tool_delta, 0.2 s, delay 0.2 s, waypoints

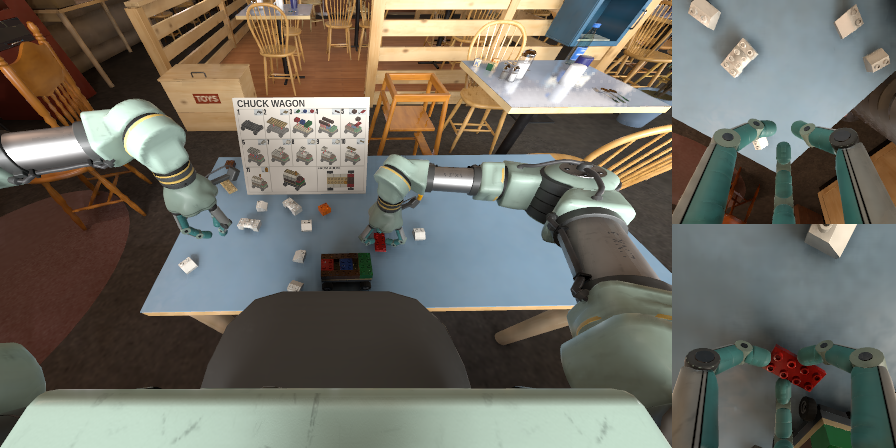R 129 550 375, 0 100 0, -6 0 -100, 34, tips 0 -24 132, 22 12 133, -22 12 132. L -283 421 316, 1 100 -1, 94 -2 -34, 21, tips 0 18 146, 16 -9 146, -16 -10 147. Base. Head 0 52. Camera 1284, 0 79 62, 100 0 0

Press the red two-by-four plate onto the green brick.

R499500494500500499486t500501499i495498498m505499498 L500500500500500502501t500500500i500499500m499499500 B500500500 E501500
